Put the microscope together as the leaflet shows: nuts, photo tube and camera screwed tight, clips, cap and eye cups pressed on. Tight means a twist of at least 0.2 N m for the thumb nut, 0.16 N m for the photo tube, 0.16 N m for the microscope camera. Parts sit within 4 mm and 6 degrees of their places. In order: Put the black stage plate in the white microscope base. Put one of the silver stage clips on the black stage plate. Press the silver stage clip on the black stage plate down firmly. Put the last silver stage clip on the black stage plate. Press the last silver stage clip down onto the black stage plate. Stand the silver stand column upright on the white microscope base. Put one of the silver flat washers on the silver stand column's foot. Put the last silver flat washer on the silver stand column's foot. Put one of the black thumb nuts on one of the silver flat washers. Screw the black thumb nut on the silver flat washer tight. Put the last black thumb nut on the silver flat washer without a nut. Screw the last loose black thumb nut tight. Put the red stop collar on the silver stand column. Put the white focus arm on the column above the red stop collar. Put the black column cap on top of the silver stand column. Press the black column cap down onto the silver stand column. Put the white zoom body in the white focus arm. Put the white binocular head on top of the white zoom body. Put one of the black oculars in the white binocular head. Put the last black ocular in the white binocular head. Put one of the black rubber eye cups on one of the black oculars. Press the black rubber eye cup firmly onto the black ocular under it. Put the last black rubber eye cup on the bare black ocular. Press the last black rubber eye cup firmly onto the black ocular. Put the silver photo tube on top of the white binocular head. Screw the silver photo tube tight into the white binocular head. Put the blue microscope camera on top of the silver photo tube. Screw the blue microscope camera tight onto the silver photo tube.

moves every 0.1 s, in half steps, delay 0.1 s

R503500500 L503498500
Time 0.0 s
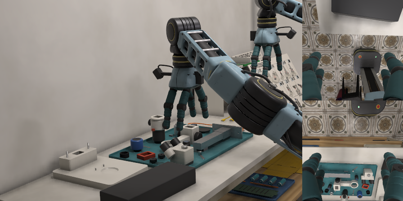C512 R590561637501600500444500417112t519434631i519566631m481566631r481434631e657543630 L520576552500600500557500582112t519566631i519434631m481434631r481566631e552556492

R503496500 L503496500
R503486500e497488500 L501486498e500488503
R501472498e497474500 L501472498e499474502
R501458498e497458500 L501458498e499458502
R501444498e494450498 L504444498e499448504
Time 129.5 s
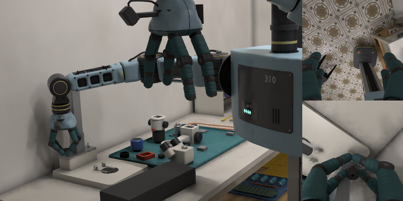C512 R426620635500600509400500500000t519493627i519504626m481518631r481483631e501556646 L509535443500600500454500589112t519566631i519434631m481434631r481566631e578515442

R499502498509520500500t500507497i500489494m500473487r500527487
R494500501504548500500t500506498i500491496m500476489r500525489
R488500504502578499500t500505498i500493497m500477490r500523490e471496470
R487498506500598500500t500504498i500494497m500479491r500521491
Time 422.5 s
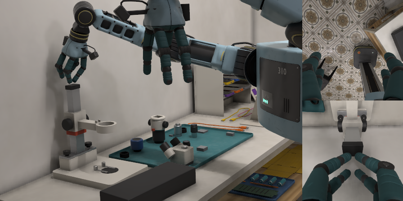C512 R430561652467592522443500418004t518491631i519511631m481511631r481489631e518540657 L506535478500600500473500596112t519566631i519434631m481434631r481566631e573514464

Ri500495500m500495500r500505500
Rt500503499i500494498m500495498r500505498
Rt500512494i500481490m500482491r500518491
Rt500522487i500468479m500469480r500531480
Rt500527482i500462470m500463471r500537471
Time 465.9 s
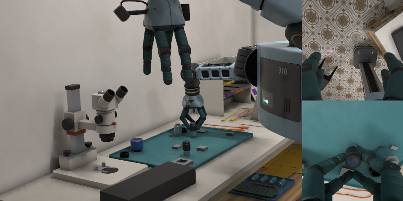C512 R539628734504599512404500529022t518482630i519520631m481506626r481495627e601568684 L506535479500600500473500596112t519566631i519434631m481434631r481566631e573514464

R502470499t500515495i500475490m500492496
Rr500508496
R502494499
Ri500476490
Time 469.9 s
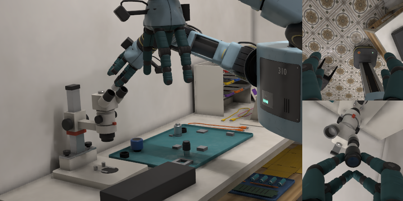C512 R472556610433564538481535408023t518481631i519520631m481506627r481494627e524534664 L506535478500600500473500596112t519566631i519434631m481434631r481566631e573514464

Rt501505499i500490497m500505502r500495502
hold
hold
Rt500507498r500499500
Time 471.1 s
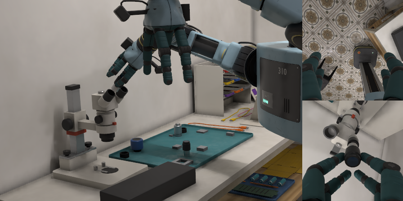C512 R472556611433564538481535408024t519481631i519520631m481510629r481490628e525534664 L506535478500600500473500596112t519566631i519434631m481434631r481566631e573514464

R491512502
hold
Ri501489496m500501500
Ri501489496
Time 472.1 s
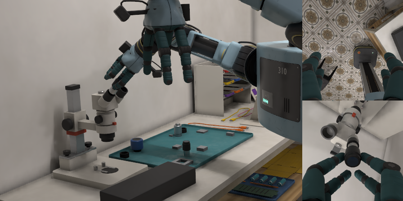C512 R470558611433562541479537410024t519481631i519520631m481511629r481490628e524534663 L506535478500600500473500596112t519566631i519434631m481434631r481566631e573514464

R495508504e506490501
R494508505i501489496
R495506504500500500500i501489496
R497502502i501489496
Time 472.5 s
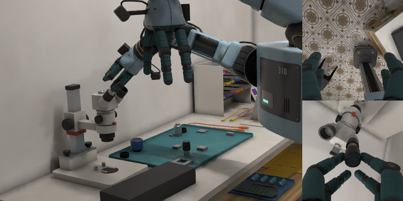C512 R469560612432561541478537410024t519481631i519520631m481511629r481490628e525533664 L506535478500600500473500596112t519566631i519434631m481434631r481566631e573514464

Ri501489497
Ri501489497m500499500
Ri501489497
Ri501489497
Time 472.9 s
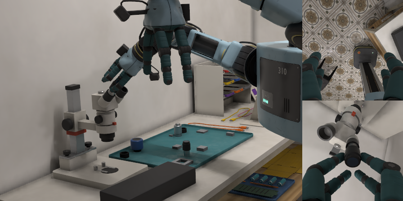C512 R468560612432561541478537410024t519481631i519520631m481511629r481490628e525533664 L506535478500600500473500596112t519566631i519434631m481434631r481566631e573514464

R501500502i501489497
R498506504499498506500i502489496
R496514508499496508500i502489496m500501500
R495516509i502489496
R493514508i502490497
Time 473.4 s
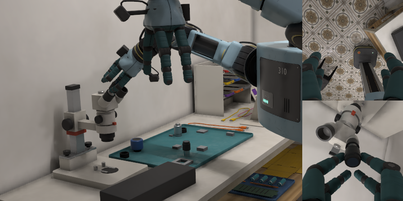C512 R468561613431560540478536409023t519481631i519520631m481510629r481490628e526534665 L506535478500600500473500596112t519566631i519434631m481434631r481566631e573514464

Ri502489497
Ri502489497
Ri502489497m500499500
Ri502489497
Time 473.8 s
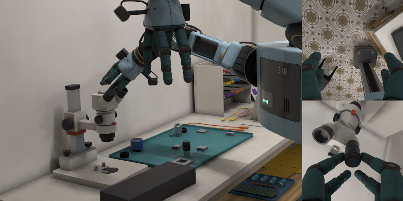C512 R467563614429559540478536409023t519481631i519520631m481511629r481490628e526535666 L506535478500600500473500596112t519566631i519434631m481434631r481566631e573514464

Ri502489497
Ri502489497
Rt500504499i501494498
Rt501500500i500500499
Rt500498500i500502500m500503500r500498500
Rt500496500i500504500m500505500r500495500
Rt499492499i500508500m500512501r500488501
R503500500i500507500m500513502r500487502
Rt500497500i500503500m500511502r500489502
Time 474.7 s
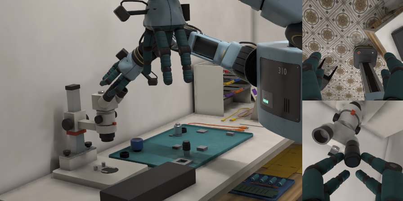C512 R467563613429559540479536409032t519476631i519524631m481515629r481485629e526535666 L506535478500600500473500596112t519566631i519434631m481434631r481566631e573514464

hold
Rm500504501r500496501
hold
hold
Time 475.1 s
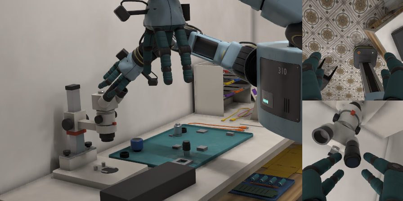C512 R467563614429559540479536409039t519473631i519528631m481526631r481474631e526535666 L506535478500600500473500596112t519566631i519434631m481434631r481566631e573514464

R503496500
R508490497
R518478491
R526470485
R529466482
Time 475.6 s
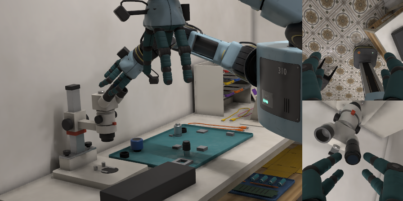C512 R468561613429559539479535409039t519473631i519528631m481527631r481474631e526535666 L506535478500600500473500596112t519566631i519434631m481434631r481566631e573514464

R523472484
hold
hold
hold
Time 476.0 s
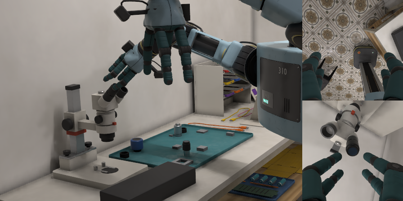C512 R471557610429559539479535409039t519473631i519528631m481527631r481474631e525532664 L506535478500600500473500596112t519566631i519434631m481434631r481566631e573514464

R503498500
hold
R506496498t500498500i500502500m500503500r500497500
R524490491e505478493
R546490487500502500500m500502500r500498500e511460491
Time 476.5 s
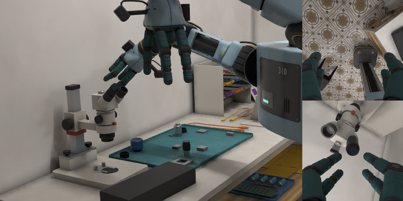C512 R472557610429559540478535409040t519472631i519528631m481528631r481472631e525532664 L506535478500600500473500596112t519566631i519434631m481434631r481566631e573514464

R572520497495512494500e519452492
R587560513489524486500e523456497
R586600532481540476500e521472507
R575624548474552470500e512504516
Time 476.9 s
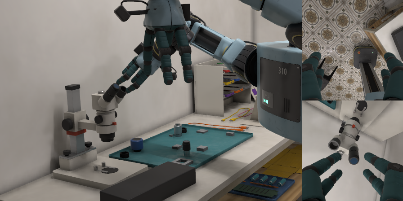C512 R483562610435563542473533410042t519471631i519529631m481529631r481471631e528526663 L506535478500600500473500596112t519566631i519434631m481434631r481566631e573514464

R559634563466562466500e510540535
R544636575460566468500
R527628596454570470500
R517618616452570474500
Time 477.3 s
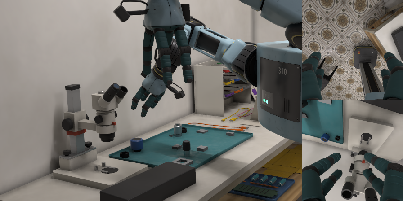C512 R492584620463581546448523418042t519471631i519529631m481529631r481471631e531530668 L506535478500600500473500596112t519566631i519434631m481434631r481566631e573514464

R523604630450570478500
R538592636452566484500
R558578635454562490500e669632566
R577566630459556497500e686612539
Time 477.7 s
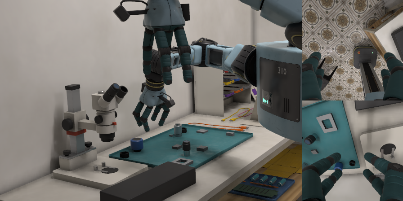C512 R497602641489595529421509439042t519471631i519529631m481529631r481471631e547551684 L506535479500600500473500596112t519566631i519434631m481434631r481566631e573514464

R591558629470544498500e693582516
R600556625480532500500
R599552613e674530478
R592548601e649506469
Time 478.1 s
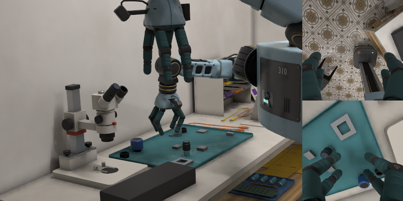C512 R512613662495599512409501459042t519471631i519529631m481529631r481471631e579568689 L506535479500600500473500596112t519566631i519434631m481434631r481566631e573514464

R573540580503502500500e610490472
R553536558e575490476
R530524532
hold
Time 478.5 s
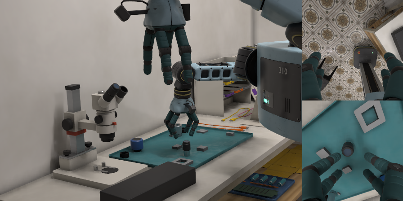C512 R523620675495599512408500461042t519471631i519529631m481529631r481471631e600569684 L506535478500600500473500596112t519566631i519434631m481434631r481566631e573514464

R507502505
hold
hold
hold
R504524499
